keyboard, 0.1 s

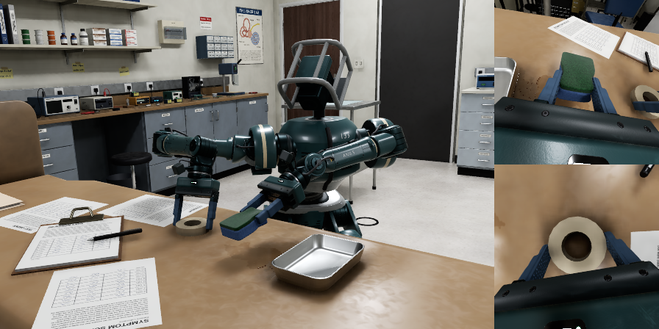R -161 402 1095, -15 91 -40, -92 1 38, 89. L 1 335 955, -72 38 -57, -62 1 79, 48. Camera 421, -1 22 98, 100 4 0

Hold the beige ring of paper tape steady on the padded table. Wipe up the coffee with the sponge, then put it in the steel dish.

R> x6 L> d11 r11 s5 k1 q1 x1
